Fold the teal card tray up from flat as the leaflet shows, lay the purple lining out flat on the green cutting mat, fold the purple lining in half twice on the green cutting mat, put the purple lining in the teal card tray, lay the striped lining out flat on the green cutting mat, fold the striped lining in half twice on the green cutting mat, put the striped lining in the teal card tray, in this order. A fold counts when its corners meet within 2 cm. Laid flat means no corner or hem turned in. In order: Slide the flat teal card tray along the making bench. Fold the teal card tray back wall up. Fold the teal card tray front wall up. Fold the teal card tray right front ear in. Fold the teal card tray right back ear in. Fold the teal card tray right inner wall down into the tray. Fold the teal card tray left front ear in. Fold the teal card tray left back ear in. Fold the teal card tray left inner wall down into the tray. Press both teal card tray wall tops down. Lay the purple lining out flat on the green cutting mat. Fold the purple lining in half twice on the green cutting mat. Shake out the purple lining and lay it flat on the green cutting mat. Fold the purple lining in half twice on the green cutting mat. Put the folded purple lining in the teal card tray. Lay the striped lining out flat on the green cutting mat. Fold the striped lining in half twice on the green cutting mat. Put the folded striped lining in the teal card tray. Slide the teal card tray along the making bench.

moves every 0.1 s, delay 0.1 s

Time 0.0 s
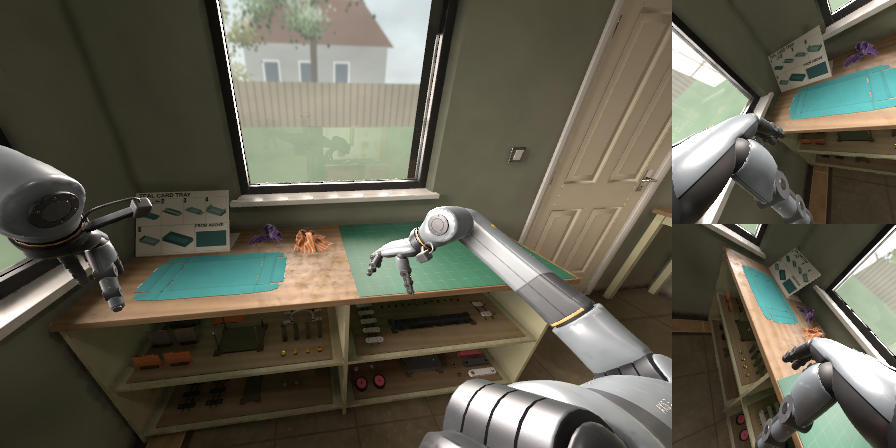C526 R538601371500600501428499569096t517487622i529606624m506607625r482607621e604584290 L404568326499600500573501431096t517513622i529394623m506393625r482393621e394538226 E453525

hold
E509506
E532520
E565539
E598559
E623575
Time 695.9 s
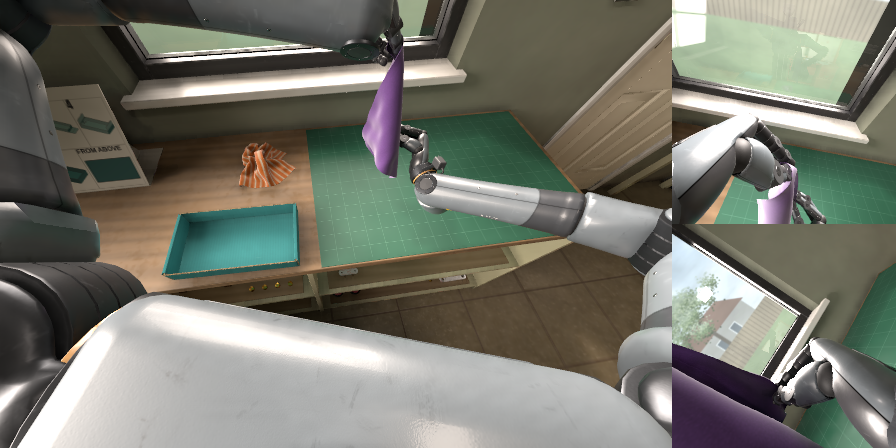C560 R539601379422488561562500579000t516538626i524551625m506552626r487548621e612565276 L527551372561575526553486416000t515462624i524450625m506450624r487453621e424515312 E510560

hold
hold
hold
hold
hold
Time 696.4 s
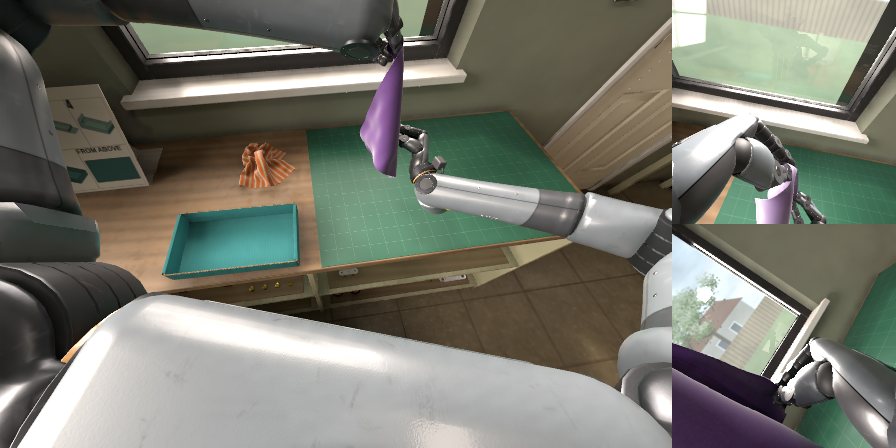C560 R539601379422488561562500579000t516538626i524551625m506552626r487548621e612565276 L527551372561575526553486416000t515462624i524450625m506450624r487453621e424515312 E510560

hold
hold
hold
hold
hold
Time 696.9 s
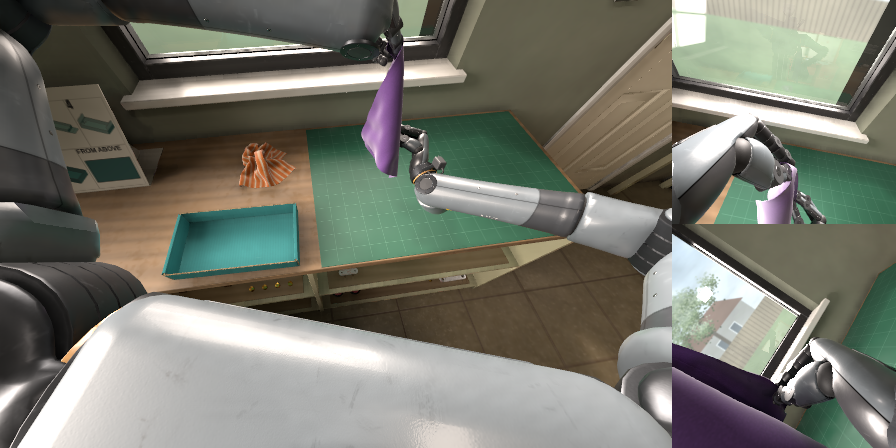C560 R539601379422488561562500579000t516538626i524551625m506552626r487548621e612565276 L527551372561575526553486416000t515462624i524450625m506450624r487453621e424515312 E510560

hold
hold
Rt502521494i499492497m500493497
Rt502524492i499491496m500492496
R501499500i499490496 L499500500
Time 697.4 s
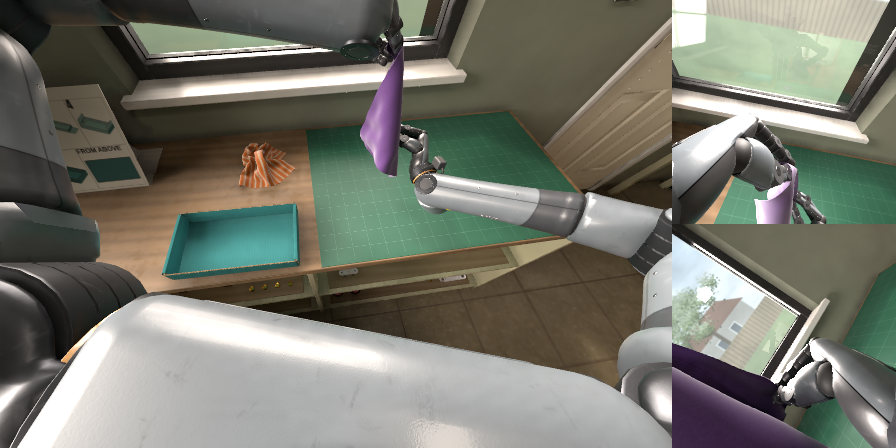C560 R539601379422488561562500579000t516538626i524551625m506552626r487548621e612565276 L527551372561575526553486416000t515462624i524450625m506450624r487453621e424515312 E510560

R503499500500498499500 L498500501501501500500
R504498500500496497500 L497501501501502501500
R504498500499495496500 L497501501501502501500
R503497500499494496500e504489498 L497501501501502501500
R504496500500493495500 L496501502501502501500
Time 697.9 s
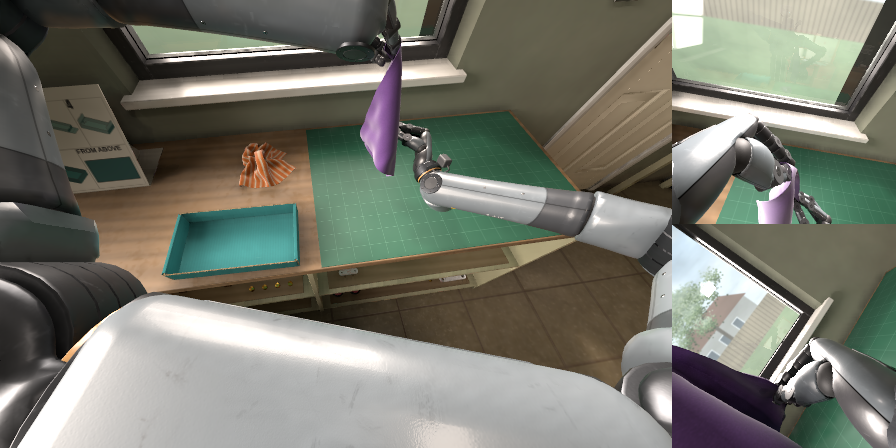C560 R540601379419491558558499581000t516538626i524551625m506552626r487548621e614563275 L526551373561575526551488415000t515462624i524450625m506450624r487453621e423515312 E510560

R504497500500493495500 L496501502502502502500
R504497500499493495500 L496502501502502502500
R505496501499493495500 L496502501502503501500
R505496500499493495500 L496502502502503501500
R505496500500493495500 L495502502501503502500
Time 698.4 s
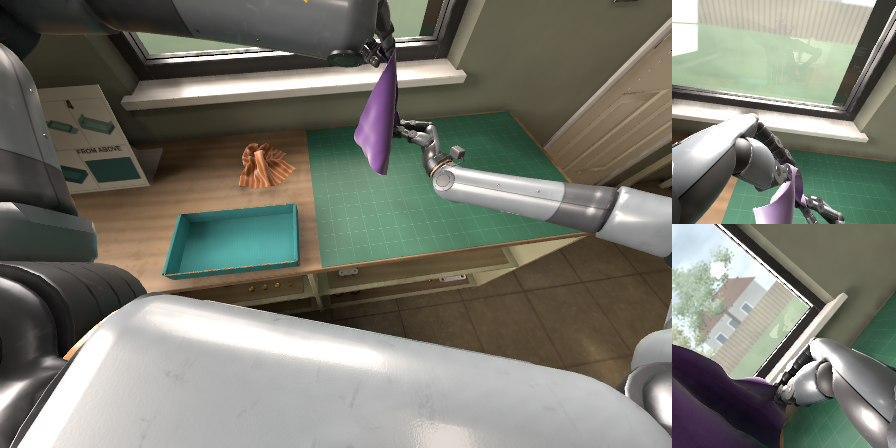C560 R543600379411500545545495589000t516538626i524551625m506552626r487548621e616558273 L524552374560576526547492412000t515462624i524451625m506450624r487453621e420516311 E510560

R506496500500493494500 L495501502502503502500
R506496500499493495500 L496502502502503502500
R506495500499493495500 L495502502502503502500
R505495500500493495500 L495502502502503502500
R505495500500493495500 L495503502502504502500
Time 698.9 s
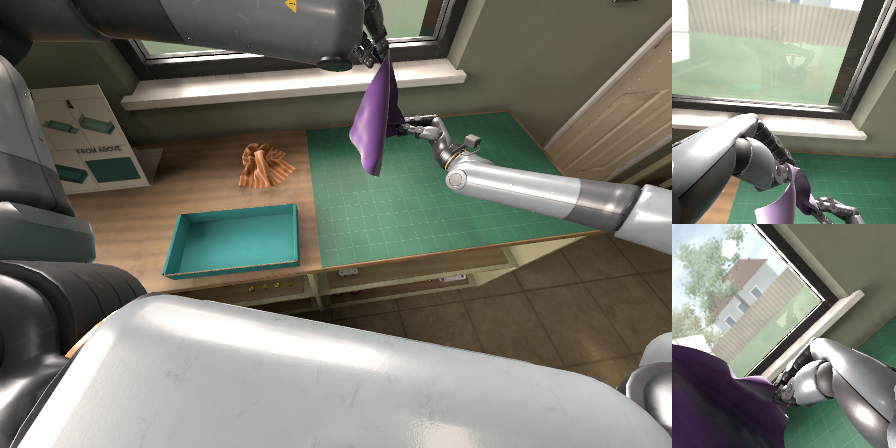C560 R545598379406509534534492594000t516539626i524551625m506552626r487548621e618556271 L522553375558577525543497410000t515462624i524451625m506450624r487453621e418517310 E510560

R506495500499493495500 L495503502502504502500
R507495501499493495500 L494503502502504502500
R506495500500493495500 L495502503503504502500
R505495500500493495500 L495503503503504502500
R505495500499493495500 L495504502502504502500
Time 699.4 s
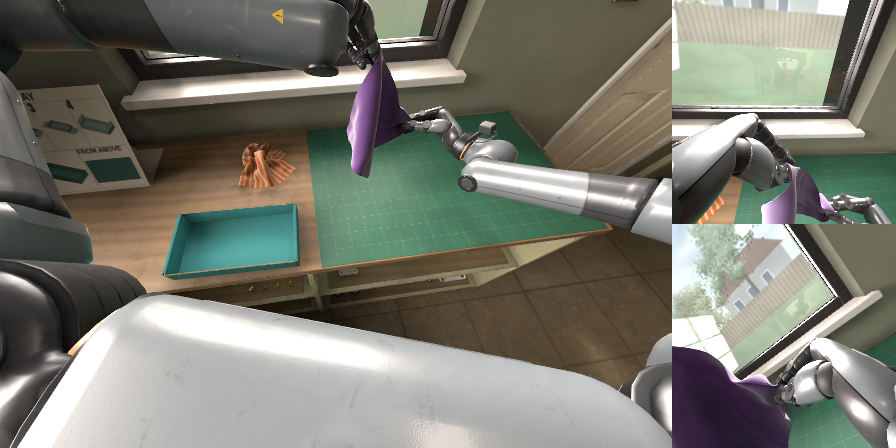C560 R548596379404518522520490597000t516539625i524551625m506552626r487548621e618552271 L519555376557579524536502407000t515462624i524451625m506450624r487453621e415518309 E510560

R505494500499493495500 L494504503502503502500
R505493500500493495500 L494503503503504502500
R505494500500493495500 L495503502503504502500
R505494500499493495500 L495504502502504502500
R505493500499493495500 L496505503502504502500
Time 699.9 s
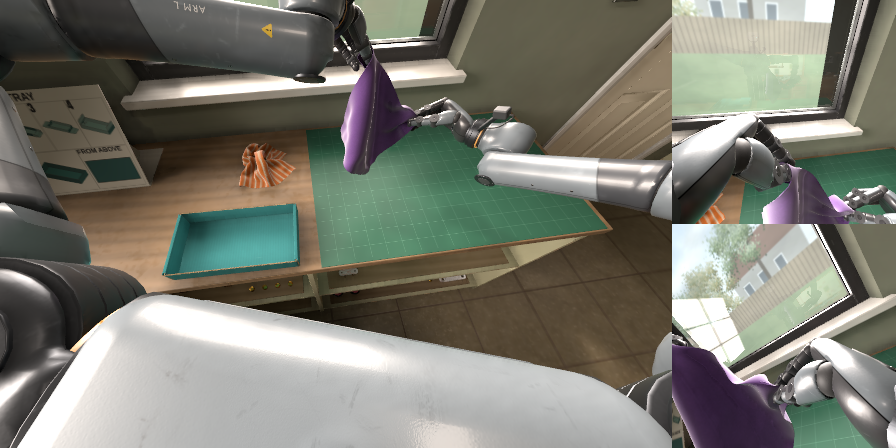C560 R551593378404528509506490599000t516539625i524551625m506552626r487548621e616545274 L516557378555580524529508405000t515462624i524451625m506450624r487453621e412520308 E510560

R505493500500495494500 L496505503503504502500e497500497
R505493499500498494500 L496504503503504502500
R505492498501500493500 L496504502503504503500
R504492498502502492500 L496504502503504503500
R503492498502503492500 L496505503502504502500
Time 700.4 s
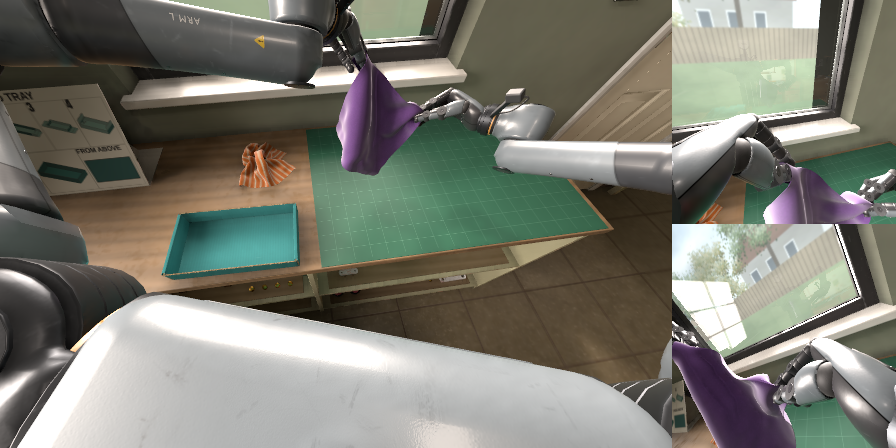C560 R554589378408538503499490600000t516539625i524551625m506552626r487548621e615538274 L514559379553581524521514403000t515462624i524451625m506450624r487453621e410520307 E510560

R503491498502504493500 L496505503502504502500
R503492498502504493500 L496505503502505502500m500505498
R503492498502503492500 L497505503503504502500
R502492499502503492500 L497505502503504502500
R502493499502504492500 L497506502502504502500
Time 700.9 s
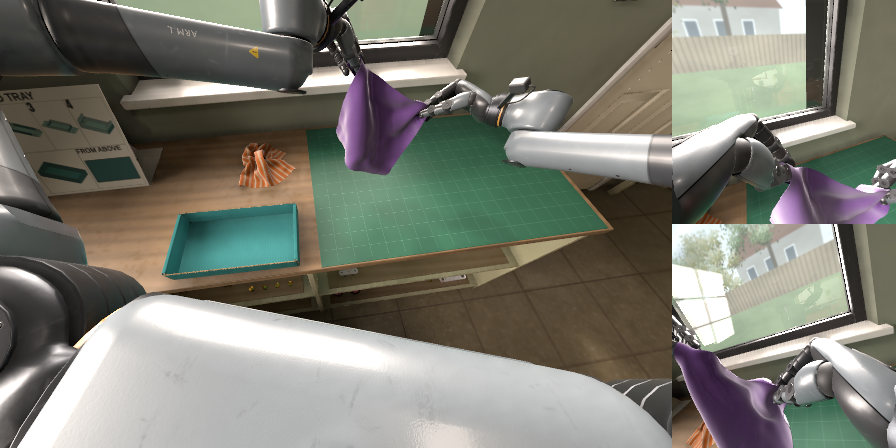C560 R556585377415552511504486599000t516539625i524551625m506552626r487548621e618533268 L512562381552582523512520403000t515462624i524451625m506450625r487453621e408522306 E510560

R502492498502504492500 L497505503502504502500
R502492498502503493500 L497505503503504502500
R502493499502503493500 L498505502503504502500
R502493499502503492500 L498505502502504502500
R501493498501504492500 L498505502502504502500
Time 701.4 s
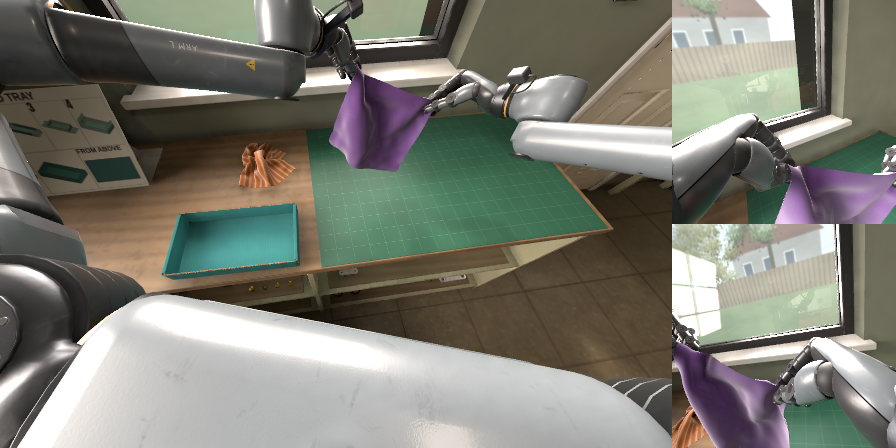C560 R558582377425563519508481598000t516539625i524551625m506552626r487548621e620530264 L510565382550583523504525403000t514462624i524451625m506450625r487453621e406524306 E510560

R501492498502504492500 L498505502502503502500
R501492498502503492500 L499505502502503502500
R501493498502503493500 L499505502502503502500
R500493499502504493500 L499505502502503502500
R500494499502504492500 L499505502502503502500
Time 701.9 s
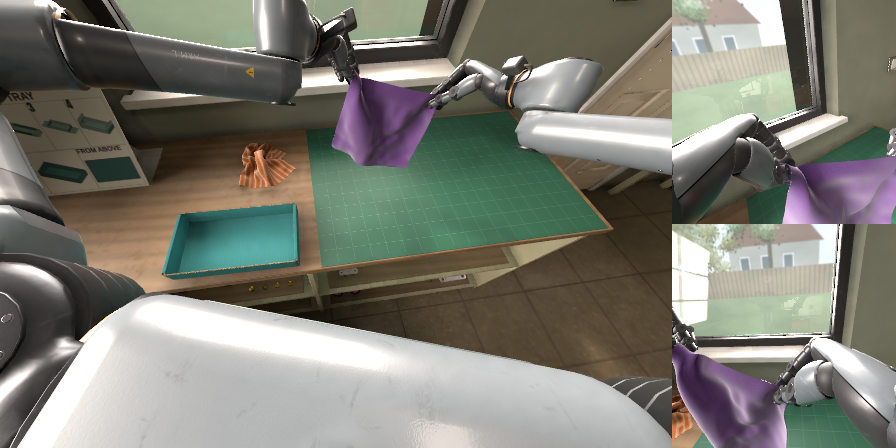C560 R559578376435572525512477597000t516539625i524551625m506552626r487548621e621529261 L509568384548584523497528404000t514462624i524451625m506450625r487453621e406525306 E510560

R500494499502503492500 L499505502502503502500
R500494499502503493500 L499504501502503501500
R500494499502504493500 L499503501502503501500
R499494498502504492500 L499503501502503501500
R499495499501503492500 L500504501502503501500
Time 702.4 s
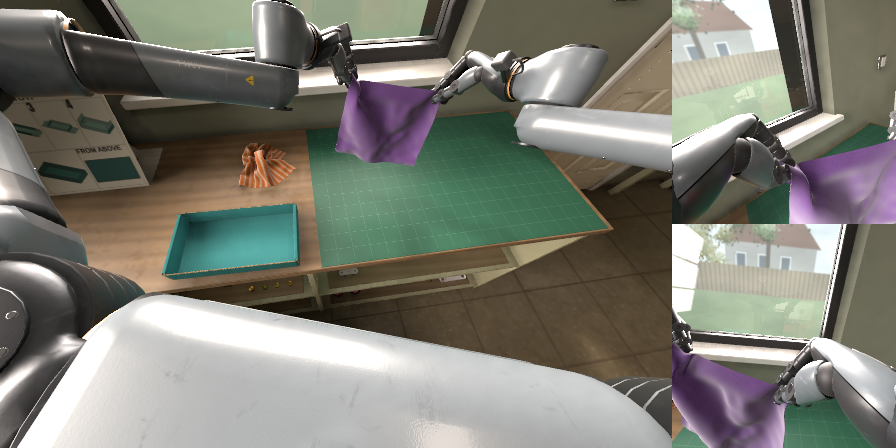C560 R559576376449580533515471594000t516539625i524551625m506552626r487548621e622528259 L509570385547585524490532406000t514462624i524451625m506450625r487453621e405527306 E510560

R499495499502503493500 L500504502501502502500
R500496499502503493500 L499503502501502502500
R500496499501503494500 L500503501501502501500
R499496499501502496500 L500503501501502501500
R500497499501502497500 L499502501
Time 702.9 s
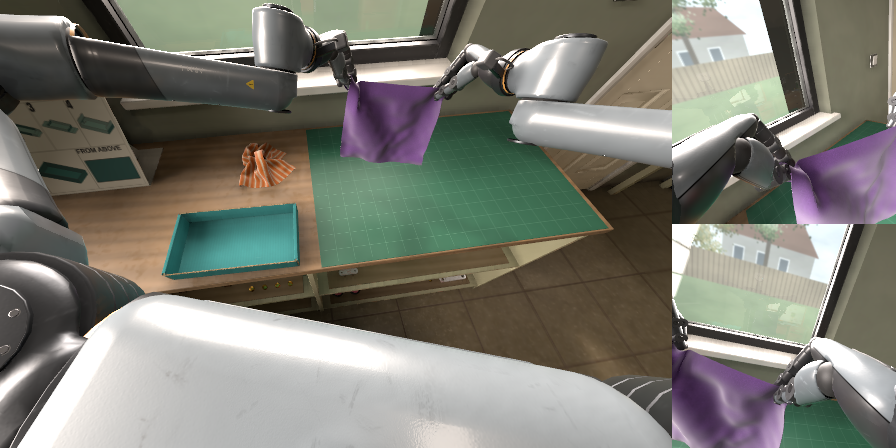C560 R559574376461584537516466593000t516539625i524552625m506552626r487548621e621527259 L509572385546586523486533407000t514461624i524451625m506450625r487453621e405528306 E510560

R500498500
L499500500501500500500
hold
hold
hold
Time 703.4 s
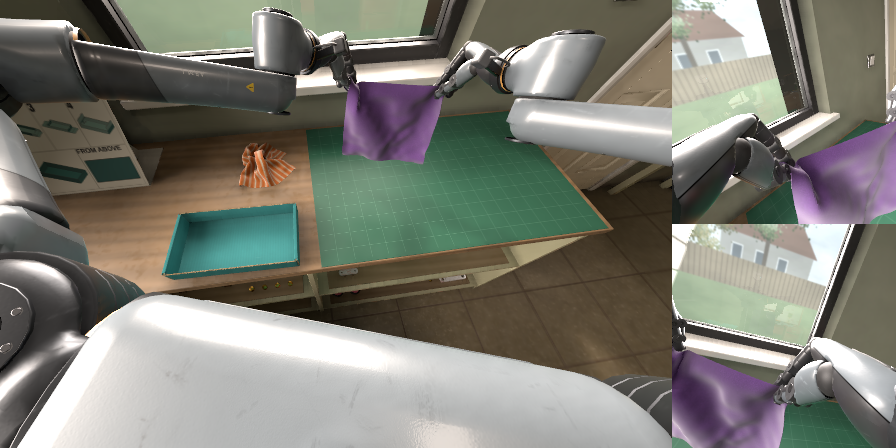C560 R559573376464585539517465592000t516539625i524552625m506552626r487548621e621527260 L509573386546586524485534407000t514461624i524451625m506450625r487453621e405528306 E510560

hold
hold
hold
hold
hold
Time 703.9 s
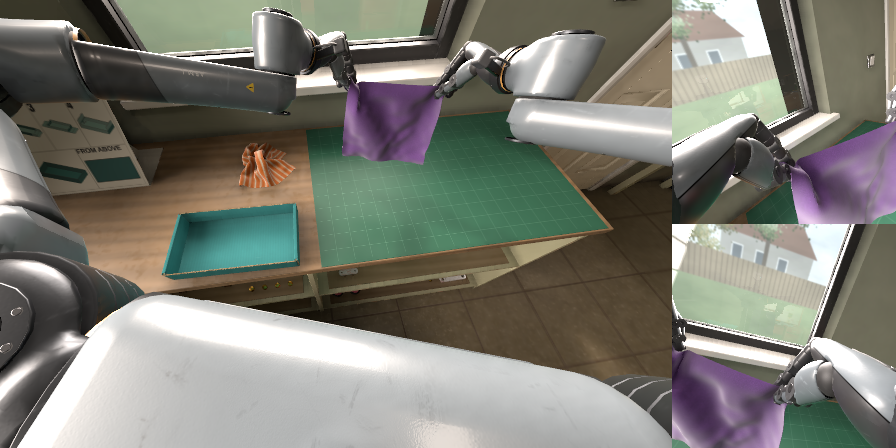C560 R559573376464585539517465592000t516539625i524552625m506552626r487548621e621527260 L509573386546586524485534407000t514461624i524451625m506450625r487453621e405528306 E510560

B500500501
B500500506
B499500515
B498500526
B497500534
L497500500 B497500542
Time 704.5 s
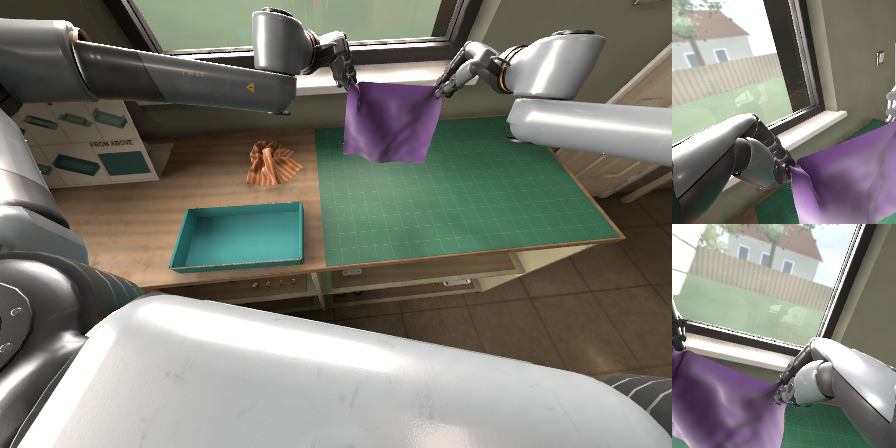C560 R559573376463585539517465592000t515539625i524552625m506552626r487548621e621527258 L508573386546586524485534407000t514461624i524451625m506450625r487453621e406528308 E510560

R498499500 B496500549
B496500556
L499500499 B496500561
B495500567
R499500500 B494500572
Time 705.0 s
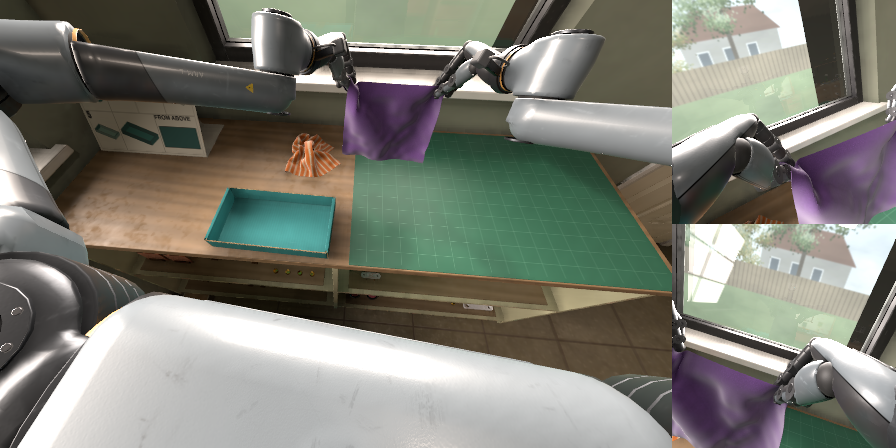C560 R559573376464585539517465592000t515539625i524552625m506552626r487548621e622527257 L508573386546586524485534407000t515462624i524451625m506450625r487453621e407528309 E510560

R499499499500499500500 L498499499 B494500577
R499499499 B494500580
B494500583
B494499583
B494499583
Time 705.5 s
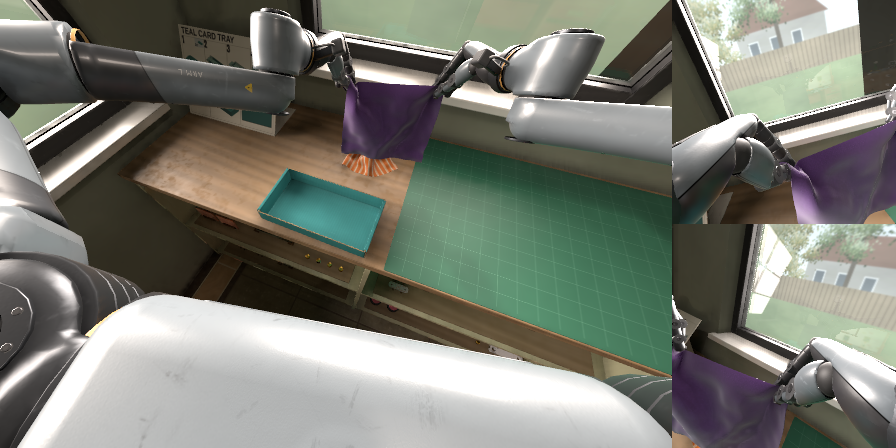C560 R559573376463585538516465592000t515539625i524552625m506552626r487548621e622527256 L508573386546586524485534407000t515462624i524451625m506450625r487453621e408528309 E510560

B494499582
B494499580
B494500578
B494500574
B494500569
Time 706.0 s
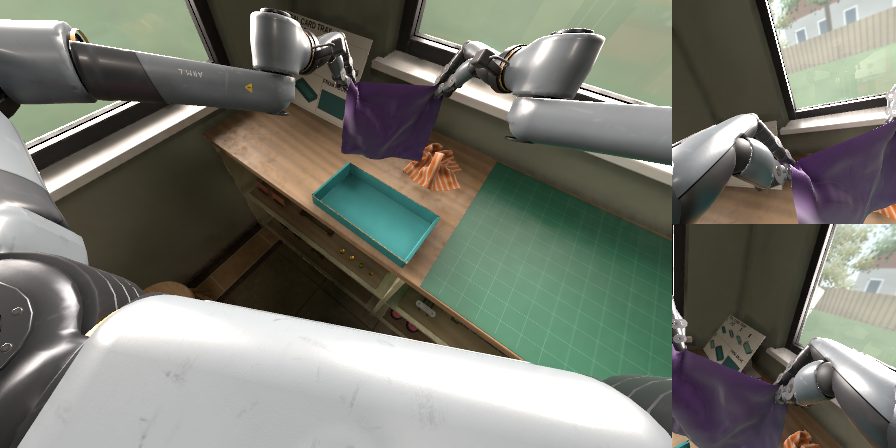C560 R559573376463585538516465592000t515539625i524552625m506552626r487548621e621527260 L508573386546586524485534407000t515462624i524451625m506450625r487453621e405528306 E510560

B495500564
B496500558
R501500499 L501500500 B496500551
B497500543
R502500499 B497500535
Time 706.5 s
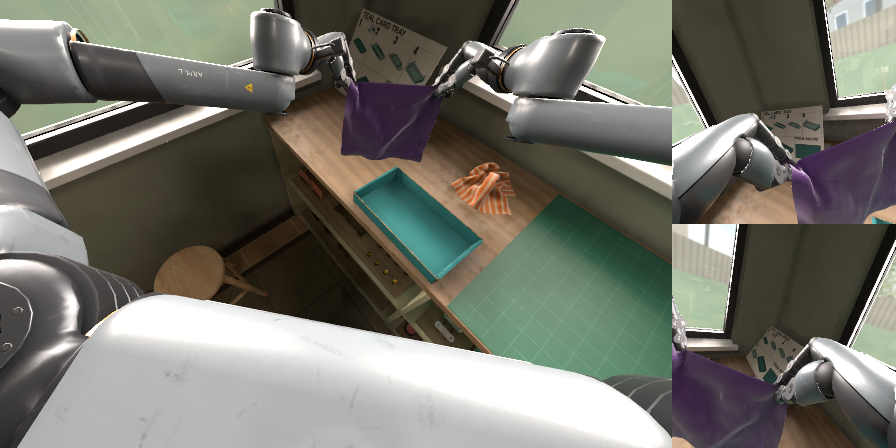C560 R559573376463585538516465592000t515539625i524552625m506552627r487548621e622527258 L508573386546585524485534407000t515462624i524450625m506450625r487453621e406528308 E510560

L502499500 B498500527
B499500518
R502499500 B499500510
R503500500500501500500 L501501500 B495500503
R502500499 L501500499 B484500500
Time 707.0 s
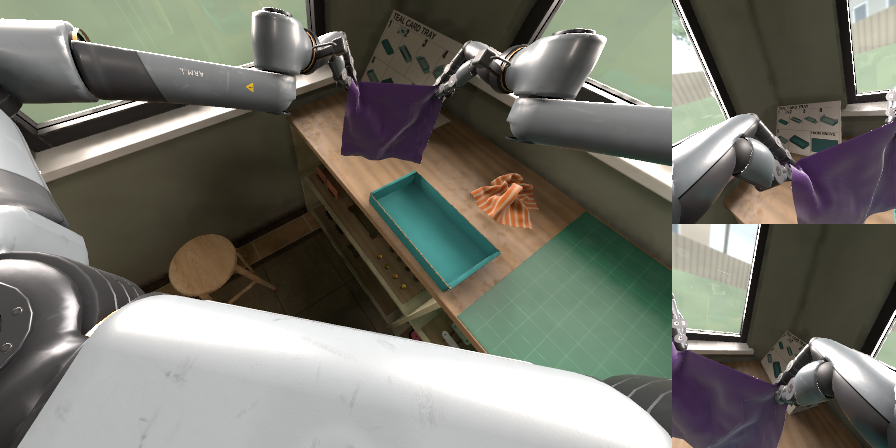C560 R559573375464585538517465592000t515539625i524552625m506552627r487548621e621527259 L508573386546586524485534407000t515462624i524450625m506450625r487453621e405528306 E510560

B468500499
B455500500
B450500500
B452500500
B462500500
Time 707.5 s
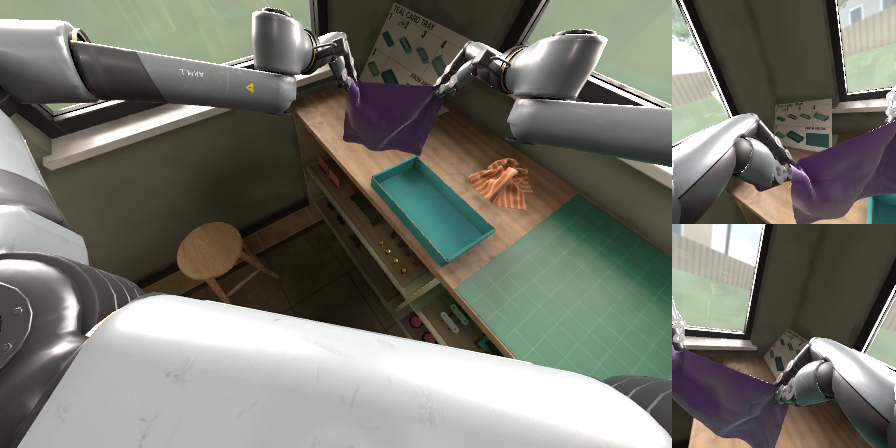C560 R559572376464585539517465592000t515539625i524552625m506552627r487548621e622527263 L509573386546585524485535407000t515462624i524450625m506450625r487453621e406529310 E510560

B477500501
B492500499
B500500491
B501500479
R501498498 L501499498 B500500466
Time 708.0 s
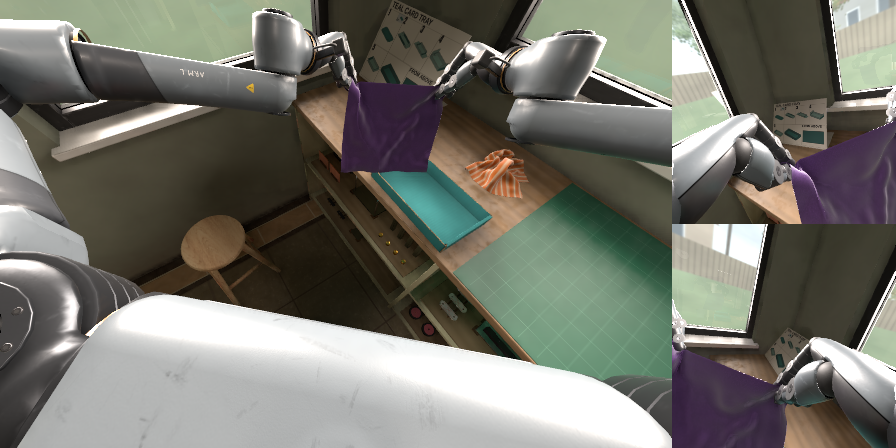C560 R559573375464585538517466592000t515539625i524552625m506552627r487548621e621527259 L509573385546586524485534407000t515462624i524450625m506450625r487453621e405528305 E510560

R503497495 L503497496 B499500456
Le502495501 B499500447
B499500440
B499500434
R500500500 L500501500 B498500428
